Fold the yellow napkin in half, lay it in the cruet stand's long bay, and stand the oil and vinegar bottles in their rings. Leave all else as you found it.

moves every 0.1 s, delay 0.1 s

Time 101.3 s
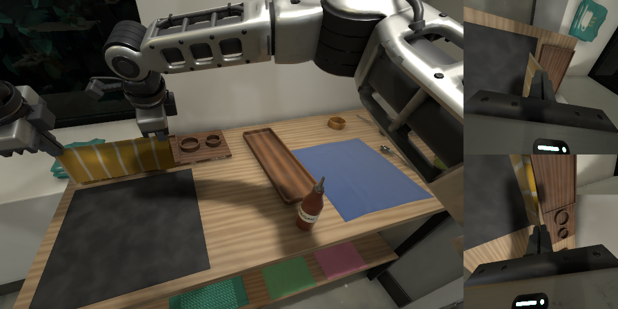C540 R454569349489592537474461589002e530509317 L402569335489592538475461588002e378517248

R493500520508500502500 L493499520508500503500
R494499520508500502500 L493499520508500503500
R494499520508500503500 L493499519507500502500e503500505
R494499520508500503500e495500499 L493500519507500502500
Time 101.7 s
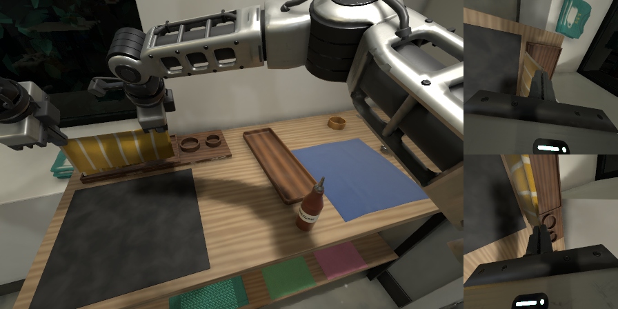C540 R451569358487587548476450583002e528511317 L399568343486586548476450583002e379519250

R494499521508500502500 L493500520508500502500
R494499521508500502500 L494501520508500502500
R494502521507500502500 L494500520508500502500
R494502521507500502500 L494500520508500503500
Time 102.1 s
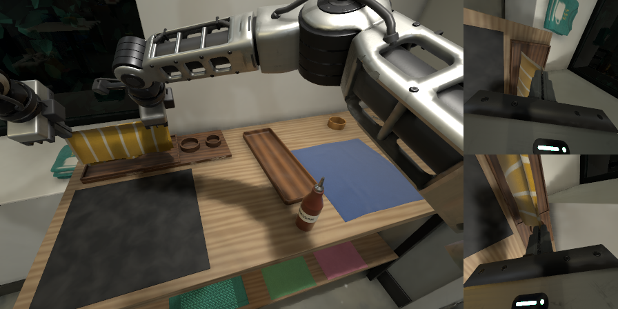C540 R448569367484580557478440577002e525512317 L396569352484580557478441577002e380520253

R494502520508500502500 L494501519507500503500
R493502520508500502500 L493502519507500502500
R493502520507500502500 L494502520507500502500
R493502520507500502500 L494502520507500502500
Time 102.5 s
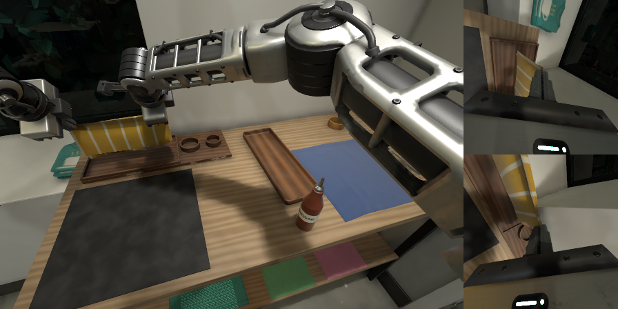C540 R445570377481572566480431569002e521517316 L393569361481572566480431570002e382523257

R493502519507500502500 L493502519507500502500
R494503517507500502500 L494502517507500502500
R495503516506500502500e490505497 L495502516507500502500
R496503515505500502500e493506497 L496503515506500501500
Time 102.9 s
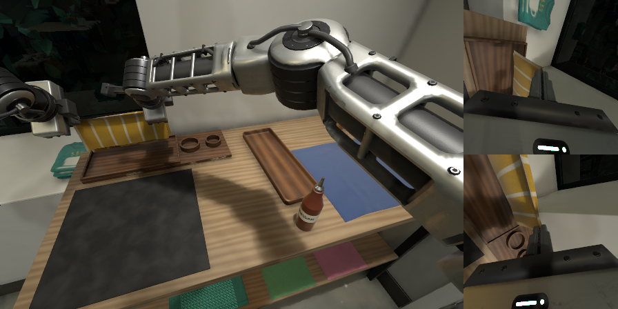C540 R442571384479566572482425563002e518520316 L391570368479566572482425563002e384525259

R496502514505500502500 L496503513505500501500
R497503511504500501500 L496502511504500501500
R497502508504500501500 L497502508503500501500
R498501506 L498501507502500501500
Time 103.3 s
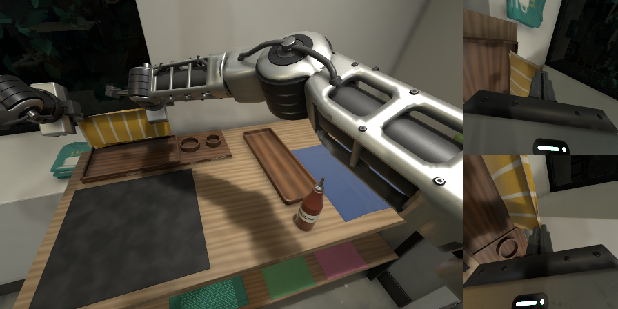C540 R441572390478560577483420558002e515523315 L389571374478560577483420558002e386528262

R499501506502500500500 L498501505502499501500
R499501504 L499501503
R499501502501500500500 L499501502501500500500
hold
